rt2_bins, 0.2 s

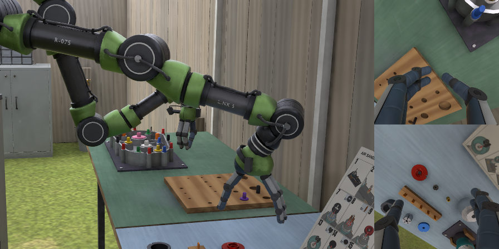R 707 -237 134, 0 -1 -100, 94 -34 0, 126, tips 0 -75 146, 12 74 147, -12 74 147. L 488 408 123, -4 -9 -100, 35 93 -10, 20, tips 0 19 145, 12 -18 147, -12 -18 147. Base. Camera 668 -1392 567, -10 97 -20, 99 11 3

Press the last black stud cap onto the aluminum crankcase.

0 128 128 128 128 128 128 0 128 128 128 128 128 128 128 128 128 158 108 129 129 128 111 215 128 128 128 128 128 128 128 128 128 128 128 128
